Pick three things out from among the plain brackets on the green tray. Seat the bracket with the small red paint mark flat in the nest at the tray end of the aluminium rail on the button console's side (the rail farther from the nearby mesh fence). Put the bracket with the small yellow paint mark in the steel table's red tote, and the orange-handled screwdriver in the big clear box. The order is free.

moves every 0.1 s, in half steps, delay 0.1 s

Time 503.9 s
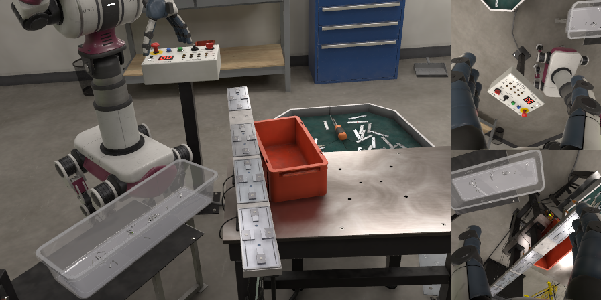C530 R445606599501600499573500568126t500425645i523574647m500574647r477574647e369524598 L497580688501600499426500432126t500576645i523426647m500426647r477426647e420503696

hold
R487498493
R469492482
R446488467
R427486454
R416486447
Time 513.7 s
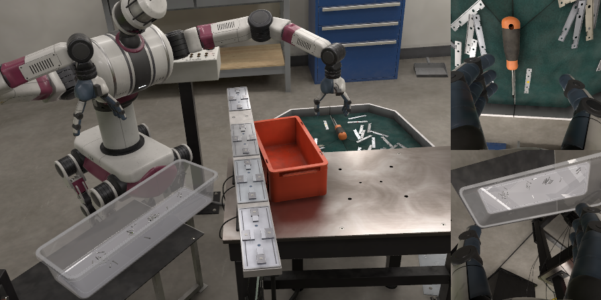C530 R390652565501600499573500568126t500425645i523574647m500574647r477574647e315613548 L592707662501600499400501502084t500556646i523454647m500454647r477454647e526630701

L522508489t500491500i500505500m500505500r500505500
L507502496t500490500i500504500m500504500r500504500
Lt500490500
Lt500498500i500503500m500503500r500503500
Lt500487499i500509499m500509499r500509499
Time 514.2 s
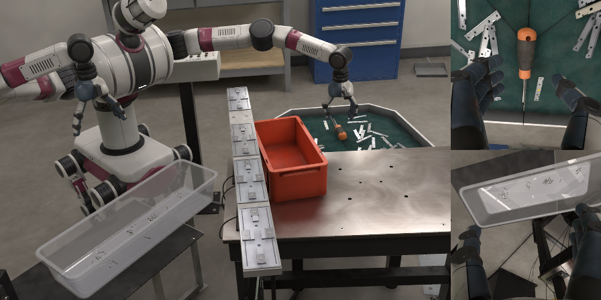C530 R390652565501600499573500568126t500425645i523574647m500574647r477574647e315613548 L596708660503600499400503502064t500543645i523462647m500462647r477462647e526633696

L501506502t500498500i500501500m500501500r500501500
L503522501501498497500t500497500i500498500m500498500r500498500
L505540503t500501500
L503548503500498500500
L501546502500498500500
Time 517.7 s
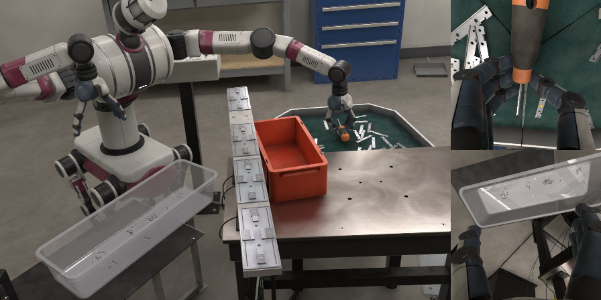C530 R390652565501600499573500568126t500425645i523574647m500574647r477574647e315613548 L595719661504600500400504501020t500514643i523476646m500475646r477483646e526634699

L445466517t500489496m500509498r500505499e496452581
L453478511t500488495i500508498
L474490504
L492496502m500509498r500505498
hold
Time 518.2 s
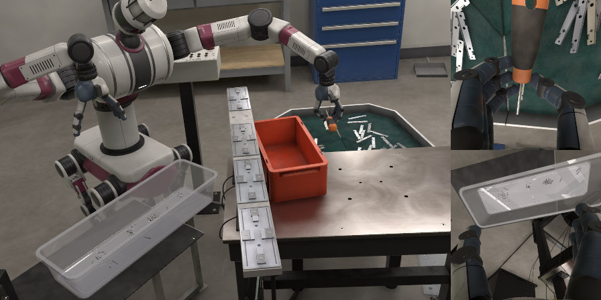C530 R390652565501600499573500568126t500425645i523574647m500574647r477574647e315613548 L584712664504600500400504501020t500513643i523476646m500476646r477484646e525627712

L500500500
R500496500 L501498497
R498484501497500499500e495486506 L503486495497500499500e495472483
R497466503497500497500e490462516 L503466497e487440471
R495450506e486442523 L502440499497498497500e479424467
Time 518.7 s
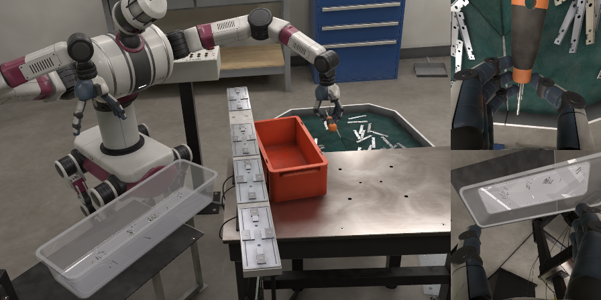C530 R390649565501600498573501568126t500425645i523574647m500574647r477574647e314609549 L585710663504600499400504501020t500513643i523476646m500476646r477484646e524621709

R497442503499500498500e488430527 L501436502e477426465
R500446500e488426529 L502444499e477440465
R498454501e488428529 L499454503e477458467
R500458500e489424531 L499458503e475466468
R502460499e490416535 L498462501e474476464
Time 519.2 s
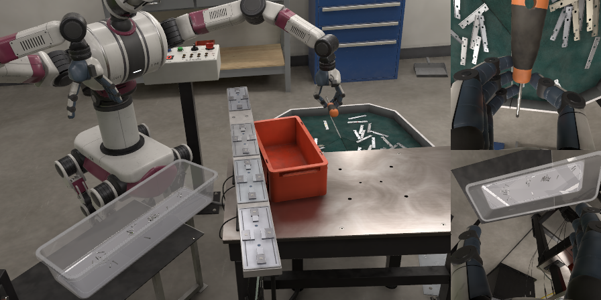C530 R389635566502600497573500568126t500425645i523574647m500574647r477574647e311590557 L585695664505600498400505500020t500513643i523476646m500476646r477484646e517606700

R503470497501500502500e494414535 L498476501503500501500e473498462
R503488495503500503500e500432527 L498498501e478520463
R503502495 L500512500503502501500e488522476
Le499508490
R502500499 L502502499
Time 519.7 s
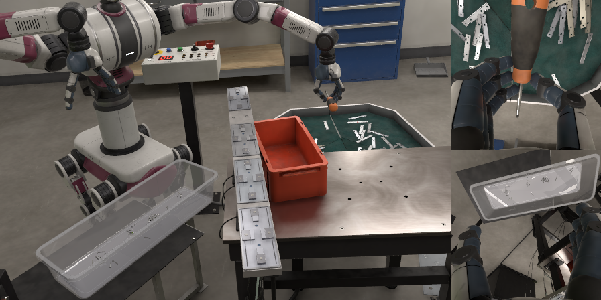C530 R390631565500600499573500568126t500425645i523574647m500574647r477574647e311577562 L584692664504600500400504501020t500513643i523476646m500476646r477484646e513609693

hold
hold
hold
Le504504511
Le507508521
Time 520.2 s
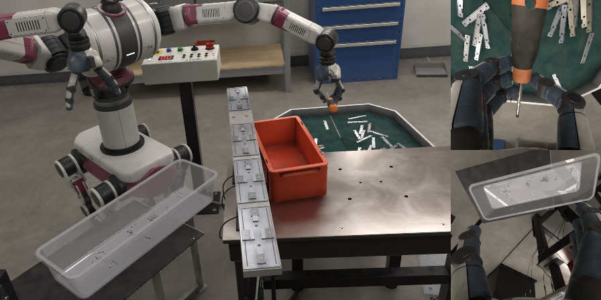C530 R390631565501600499573500568126t500425645i523574647m500574647r477574647e311577562 L584692664504600499400504501020t500513643i523476646m500476646r477484646e513608694

L500496500e507510521
Le506512519
Le506514519
R500500500 Le505514517
Le505514517
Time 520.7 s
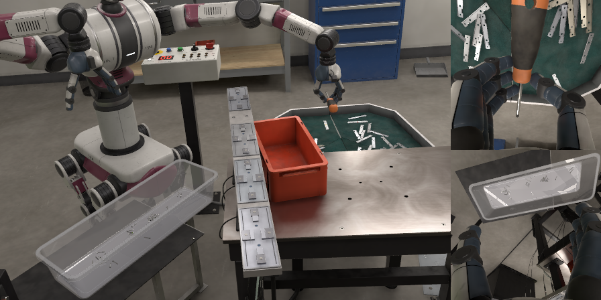C530 R390630565501600499573500568126t500425645i523574647m500574647r477574647e311577562 L584692664504600499400504501020t500513643i523476646m500476646r477484646e515612699

L496500499e505510522
L471506503500502500500e508484546
L444510503500506500500e506462567
L414512508500512500500e502454581
L396516510500514500500e497456583
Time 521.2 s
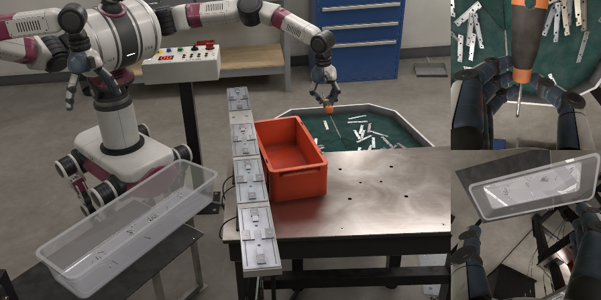C530 R390630565501600499573500568126t500425645i523574647m500574647r477574647e310577562 L576693664505600500400505504020t500513643i523476646m500476646r477484645e516606713

L388516510499514503500e492466576
L385518509499514504500e493478563
L389518506501516502500e492484553
L389520508501516502500
L390516511501514502500
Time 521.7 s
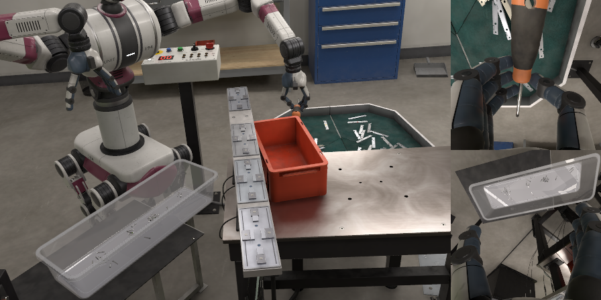C530 R390631565501600499573500568126t500425645i523574647m500574647r477574647e311577562 L547698666505600499402505518020t500513643i523476646m500476646r477484645e514600729

L391514513501514502500
L391516507501514504500
L391522501501514504500e500504506
L393520494501516502500
L396518489499516503500
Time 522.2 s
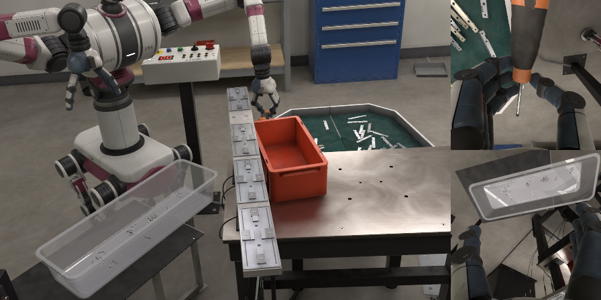C530 R390631565501600499573500568126t500425645i523574647m500574647r477574647e311577562 L518703668504600499405504531020t500513643i523476646m500476646r477484645e513599732

L397518480499514503500
L397520472501514502500e509502434
L395518460501514502500e509506415
L395516451498514501500e504508400
L397516446498514501500e497512392
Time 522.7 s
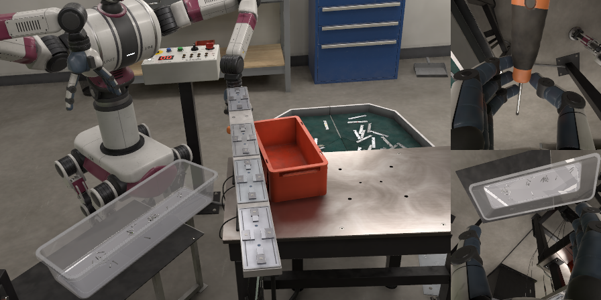C530 R390630565501600499573500568126t500425645i523574647m500574647r477574647e311577562 L490708660503600498410504543020t500513643i523476646m500476646r477485645e515600712

L402516443499514503500e489518386
L405516440501514502500e483522386
L411516436500514500500t500489496i500509498
L418516432498512501500
L423518428499510503500
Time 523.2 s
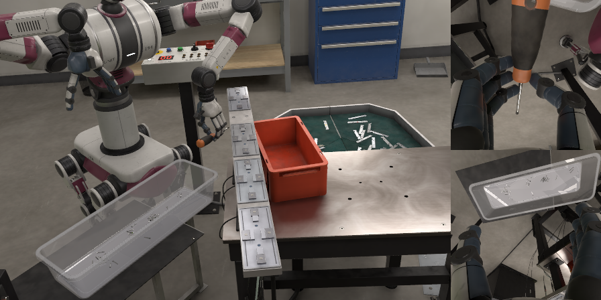C530 R390630565501600499573500568126t500425645i523574647m500574647r477574647e311577562 L465713644503600498416504555020t500513643i523477646m500476646r477485645e509605681

L432518419499508503500
L437514413498508501500e452528414
L438510409498506501500e448528422
L440508408498504501500e444526428
L440506408498504501500e439524431
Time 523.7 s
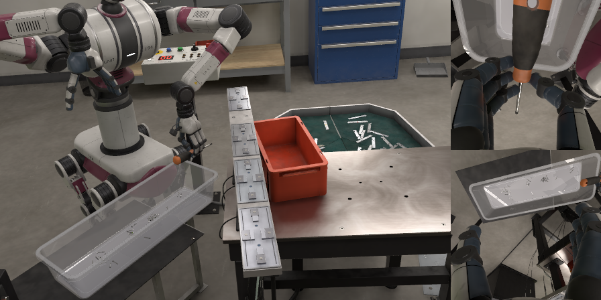C530 R390630565501600499573500568126t500425645i523574647m500574647r477574647e311577562 L447717621502600498420503560020t500514644i523477646m500476646r477485645e495612658

L436510411498504501500e435528434
L439520412498504501500e433536439
L447536418498504501500e433546448
L461564443e442560464
L478590471497502499500e456572480
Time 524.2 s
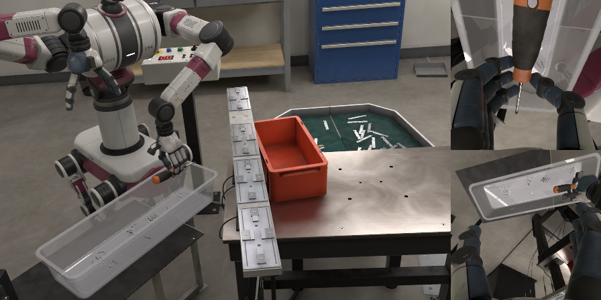C530 R390630565501600499573500568126t500425645i523574647m500574647r477574647e311577562 L431723598502600498422503563020t500514644i523477646m500476646r477485645e478624643

L496606489e466578492
L505608494e471578501
L506594498
L503578501
L503558501
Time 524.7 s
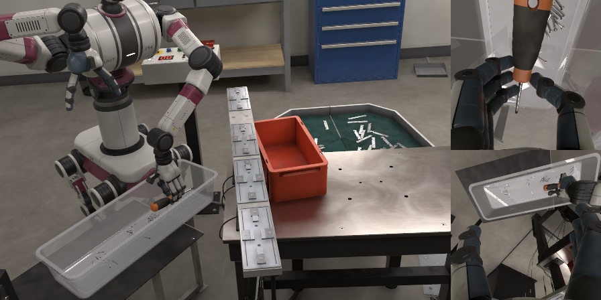C530 R390630565501600499573500568126t500425645i523574647m500574647r477574647e310577562 L430749595502600498423503563020t500514644i523477646m500476646r477485645e469642642

L504540501t500492497i500505499m500506499r500502500
L504520501t500497499i500502500m500502500r500501500
Lt500501500i500499500m500499500r500499500
Lt500502500i500498500m500498500r500498500
Lt500503500i500497500m500497500r500496500
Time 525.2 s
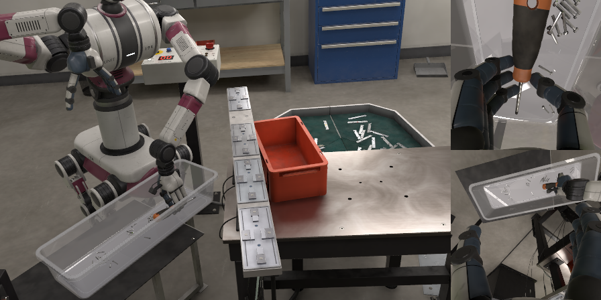C530 R390630565501600499573500568126t500425645i523574647m500574647r477574647e311577562 L430756595503600497423504563022t500515644i523475647m500475647r477484645e467646642

Lt500504500i500496500m500496500r500495500
Lt500516501i500489500m500489500r500487501
Lt500517501r500487501
Li500495500m500495500r500489501
Lt500508500i500501500m500501500
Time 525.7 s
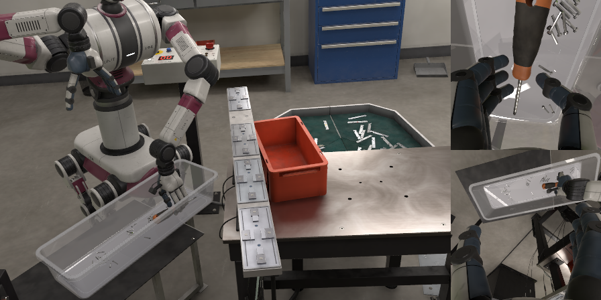C530 R390630565501600499573500568126t500425645i523574647m500574647r477574647e311577562 L430756595503600497423504563046t500529645i523466647m500465647r477471646e467646642

Li500502500
hold
Lr500499500
Lt500501500
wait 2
L502472499
L503440497e527458498
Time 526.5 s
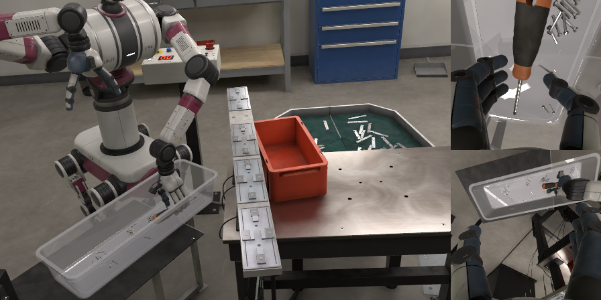C530 R390630565501600499573500568126t500425645i523574647m500574647r477574647e311577562 L430754595503600497423504563050t500534645i523467647m500466647r477467646e468644642

L505414496e535440499
L504402501e535430499
L503394503e534422502
L506392511e536422508
L517400528e544422520
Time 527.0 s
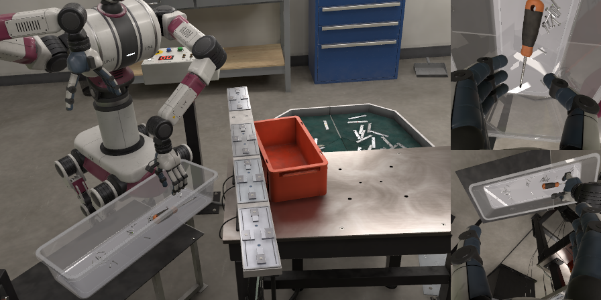C530 R390630565501600499573500568126t500425645i523574647m500574647r477574647e311577562 L431728596503600496423504563050t500534645i523467647m500466647r477467646e477625643

L531414547503498501500e552428532
L545442563502496499500e558444545
L556470579502496499500e563460554
L561482588502496499500e564466564
L562482591502496499500e562468571
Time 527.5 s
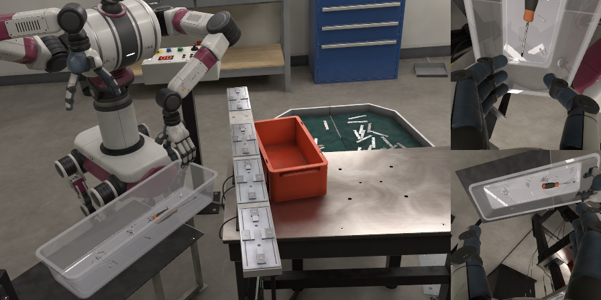C530 R390631565501600499573500568126t500425645i523574647m500574647r477574647e311577562 L443714613503600496421505561050t500534645i523467647m500466647r477467646e493611655

L566482590502496499500e560468578
L567486588502496499500e557472583
L568488590502494499500e554476590
L569486594502494499500e548476598
L574482588501494497500e542474606
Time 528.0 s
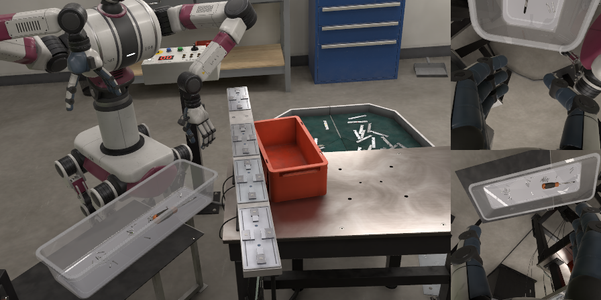C530 R390630565501600499573500568126t500425645i523574647m500574647r477574647e310577562 L461710638504600496418505557050t500534645i523467647m500466647r477467646e508603679

L580482580501494497500e535474611
L586480574501492497500e526474617
L591476568501490497500e517476620
L592474559501490497500e508478619
L591474555501492497500e499486611
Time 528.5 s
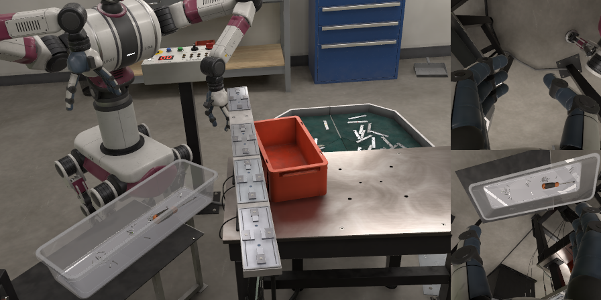C530 R390630565501600499573500568126t500425645i523574647m500574647r477574647e310577562 L484703657505600496414507551050t500534645i523467647m500466647r477467646e514597712

L596474552501492497500e492492609
L602474550501490497500e487500607
L604474545501490497500
L606476536501490497500
L606476525501490496500
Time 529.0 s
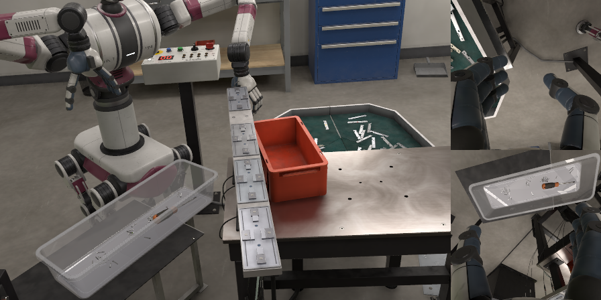C530 R390630565501600499573500568126t500425645i523574647m500574647r477574647e310577562 L510697669507600496410508544050t500534645i523467647m500466647r477467646e511597738

L606474517501490496500
L607472514501490496500e496506514
L611472511501490496500
L610472509499490496500
L609472506499490496500
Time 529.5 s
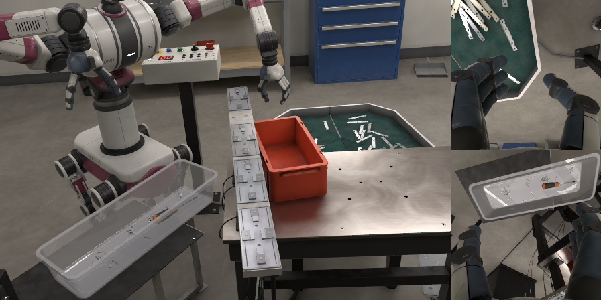C530 R390630565501600499573500568126t500425645i523574647m500574647r477574647e311577562 L539689673509600496407510535050t500534645i523467647m500466647r477467646e509598742

L608470504499492496500
L609470506501492496500
L607468508499490496500
L606468511499490496500e511506461
L606468511499490496500
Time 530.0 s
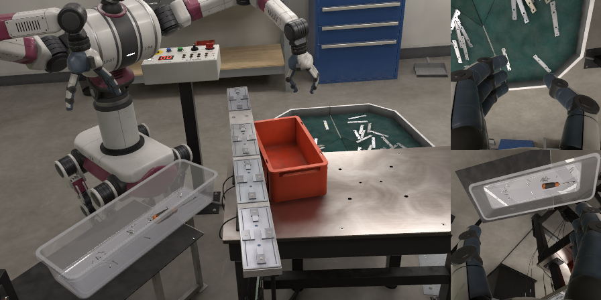C530 R390630565501600499573500568126t500425645i523574647m500574647r477574647e310577562 L568681675511599496405512527050t500534645i523467647m500466647r477467646e512597733

L602470510499490496500
L584476507
L560482504501496497500
L532490501501496497500
hold
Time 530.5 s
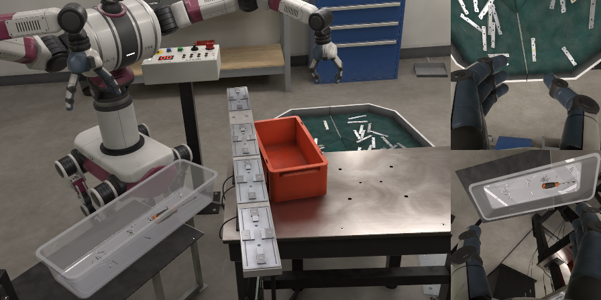C530 R390630565501600499573500568126t500425645i523574647m500574647r477574647e311577562 L587675677512599496403513522050t500534645i523467647m500466647r477467646e514600720

hold
L501500502
R500502500 L501502502
R501514497501500502500e504514492 L498516501e503498497
R503534497503500501500e509542481 L498538501503500501500e507500487
R505550494503500503500e511570467 L500556500503500503500e511506482
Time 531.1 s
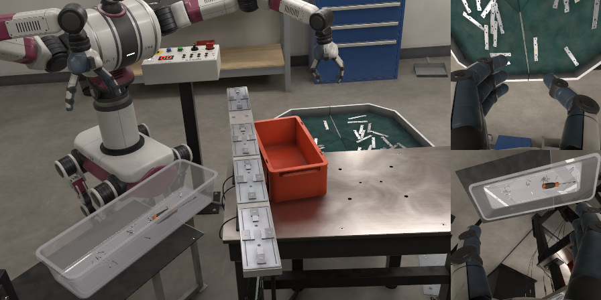C530 R390632565500600499573500568126t500425645i523574647m500574647r477574647e311581560 L587678677513599497403513521050t500534645i523467647m500466647r477467646e515600718

R503558495e511586463 L501562497e513510481
R502552499e508586464 L502552499e512508484
R499542503e507580468 L499538503e509506489
R498538501e508576472 L500536500e507506487
R498538501e506574473 L497538499e509528510
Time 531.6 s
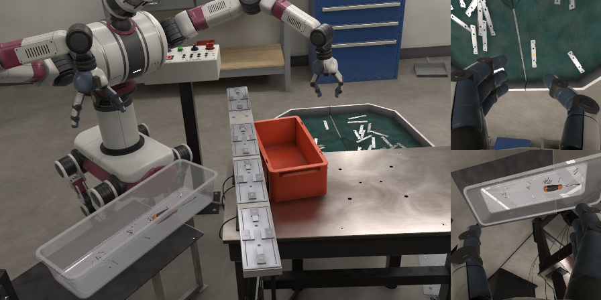C530 R391646565499600500573500568126t500425645i523574647m500574647r477574647e314603551 L587693677512599498403512521050t500534645i523467647m500466647r477467646e518602714

R497532503499500498500e507568477 L497528499e514566557
R497516505e505552484 L503510501497500499500e512576572
R497502505497500499500e502524493 L505494503497500497500e504542547
L502492499e501516516
Le500500500
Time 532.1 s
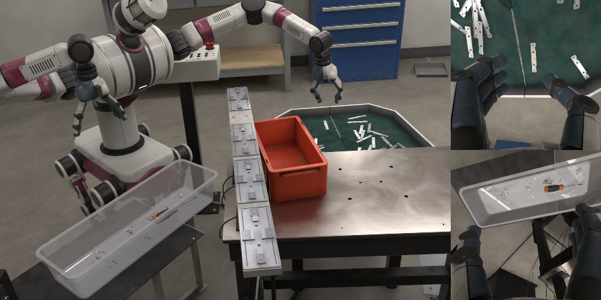C530 R390651565501600498573500568126t500425645i523574647m500574647r477574647e315613548 L587696677513599496403514522050t500534645i523467647m500466647r477467646e520614726

hold
hold
L499504498500500500500t500501500i500499500r500498501
Lt500508502i500489501m500493501r500486502
Lt500523504i500467502m500478503r500467502
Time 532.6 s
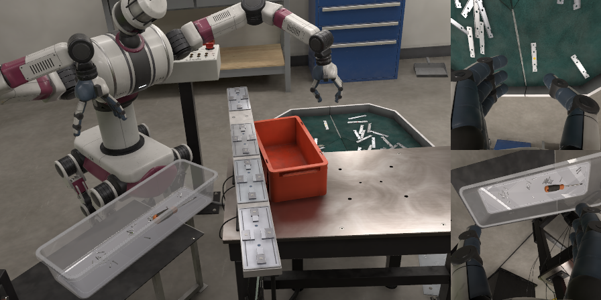C530 R390651565501600499573500568126t500425645i523574647m500574647r477574647e315613548 L587696677513599496403514521051t500535645i523466647m500466647r477466647e520614725

Lt500532502i500449494m500466501r500442488
Lt500533498i500451486m500468498r500447482
Lt500524496i500463481r500466482
Li500480487r500485489
Li500489492
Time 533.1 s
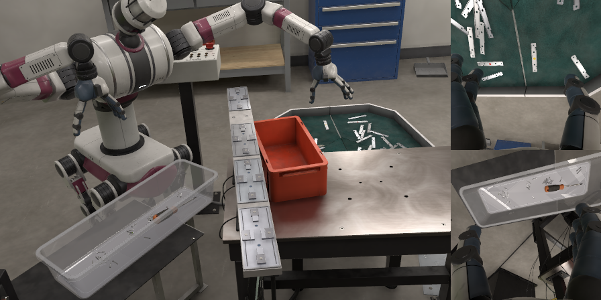C530 R390651565501600499573500568126t500425645i523574647m500574647r477574647e315613548 L587696677513599496403514521126t500572646i523405635m500428648r477402633e520614725

Lt500502499
L500506500t500495499m500505499r500497497
L499520503t500488500i500499499m500511500e504514507
L499534503m500511499e504528507
R500500500 L499542503t500490499m500511499e505534509
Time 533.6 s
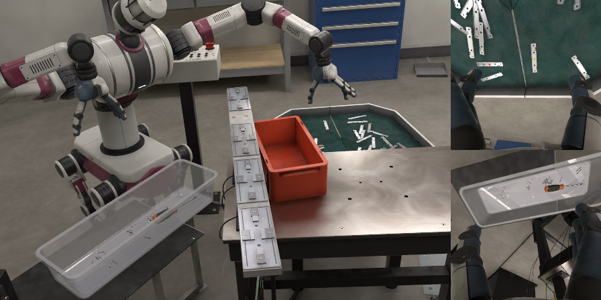C530 R390652565501600499573500568126t500425645i523574647m500574647r477574647e315613548 L587699677513599496403514522114t500567646i523399630m500435647r477400632e521617726

L501542502t500492499m500511499e506532505
L501546502t500494500m500512500
L503548503t500494500m500513500
L501546504t500493500m500513495
L499544504t500492499m500512490
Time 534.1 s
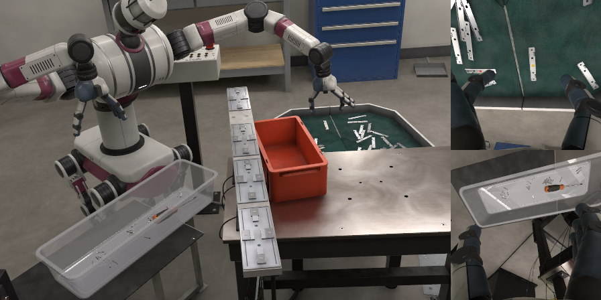C530 R390652565501600499573500568126t500425645i523574647m500574647r477574647e315613548 L587711678513599497403513521086t500557645i523399630m500453646r477401632e522624725

L501542504t500491499m500513485
L503534501t500491499m500511489
L500518500t500491496m500511494
Lt500490492m500510498
Lt500490489m500506499
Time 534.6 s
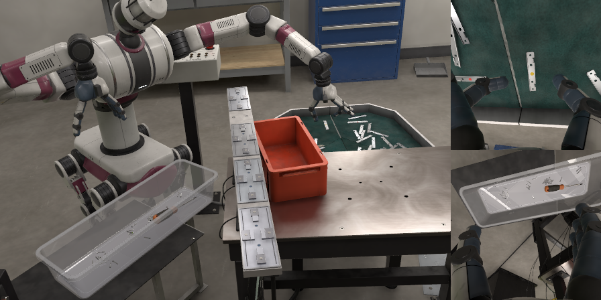C530 R390652565501600499573500568126t500425645i523574647m500574647r477574647e315613548 L587719678513599496403514521054t500545643i523399630m500473631r477401632e523626723

Lt500488488m500505500
Lt500490491m500502500
Lt500492495
Lt500494498
Lt500494500
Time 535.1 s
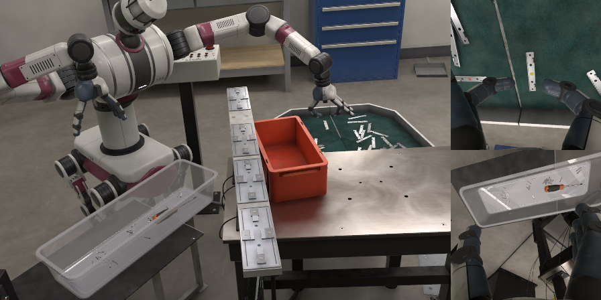C530 R390652565501600499573500568126t500425645i523574647m500574647r477574647e315613548 L587719679513599496403514521032t500528628i523399630m500478631r477401632e523626723

L500502500t500495500i500499499m500502499
L499518498t500499501m500501500
L500540494499500498500t500499500m500502499
L500548494t500497499i500501500m500506498r500499499
L500542494t500499500i500498498m500501500r500497497
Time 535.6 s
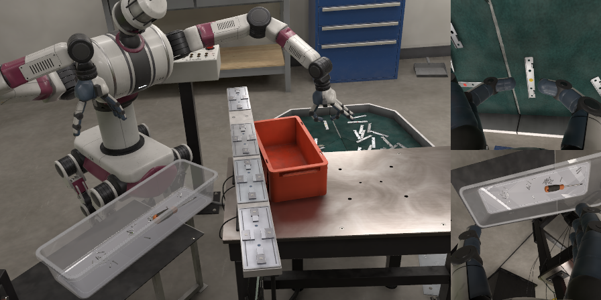C530 R390652565501600499573500568126t500425645i523574647m500574647r477574647e315613548 L587726678514599496403514521025t500524629i523400632m500481630r477401633e524629720

L498530494t500499500i500496496m500498501r500496496
L497522499i500496496r500496496
L500512500i500496496
hold
Li500496496
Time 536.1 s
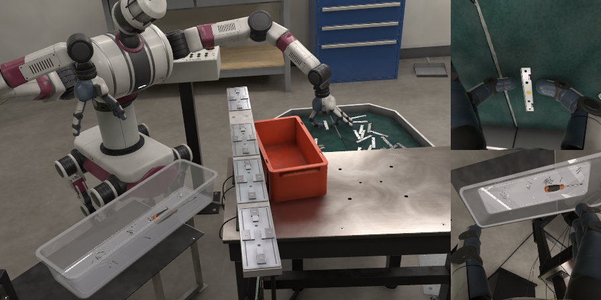C530 R390652565501600499573500568126t500425645i523574647m500574647r477574647e315613548 L587730677514599496403514521025t500522627i523401632m500479630r477402633e525630718

Lt500496502i500496497m500505500
hold
Lm500505500
Lt500497501m500505500
Lm500505500
Lt500498501m500505500
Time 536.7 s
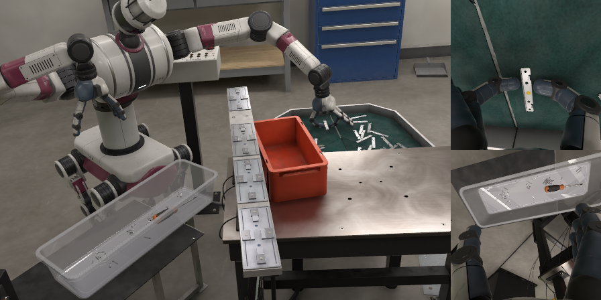C530 R390652565501600499573500568126t500425645i523574647m500574647r477574647e315613548 L587730677514599496403514521014t500518628i523398629m500486631r477402633e525631718

Lt500497501m500505500
Lm500505500
Lt500497501m500505500
Lt500500501i500501500m500503498
Lt500498499i500504503m500506496r500498498
